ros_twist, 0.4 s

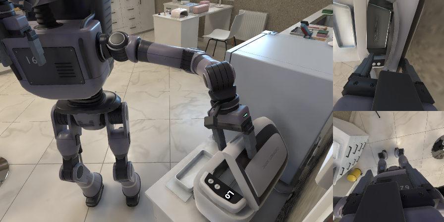R 279 14 463, 0 0 -100, 0 -100 0, 94. L 462 625 272, 27 29 -92, 65 65 39, 80. Camera 838 449 690, -80 -2 -60, -1 100 -3

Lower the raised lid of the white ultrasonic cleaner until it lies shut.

right_twist: {linear: {x: 0.000, y: 0.000, z: 0.000}, angular: {x: 0.00, y: 0.00, z: 0.00}}
right_gripper: {position: 0.094}
left_twist: {linear: {x: -0.090, y: -0.092, z: -0.095}, angular: {x: -0.08, y: 0.06, z: 0.01}}
left_gripper: {position: 0.079}
